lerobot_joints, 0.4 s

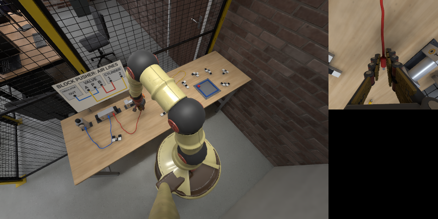R joints -4 22 48 89 -16 15 71, 569 23 92, 13 -6 -99, 77 63 6, 13. Torso joints 412. Base. Camera 32 155 1035, 38 -27 -88, -57 -82 0
{"j1.pos": -4.4, "j2.pos": 22.1, "j3.pos": 47.8, "j4.pos": 88.6, "j5.pos": -16.0, "j6.pos": 14.6, "j7.pos": 70.6, "grip.pos": 10, "t1.pos": 412.5, "forward.pos": 0.0, "left.pos": 0.0, "turn_left.pos": 0.0}

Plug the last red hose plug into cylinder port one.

{"j1.pos": -6.5, "j2.pos": 24.5, "j3.pos": 43.6, "j4.pos": 90.0, "j5.pos": -7.3, "j6.pos": 13.4, "j7.pos": 47.6, "grip.pos": 5, "t1.pos": 412.5, "forward.pos": 0.0, "left.pos": 0.0, "turn_left.pos": 0.0}
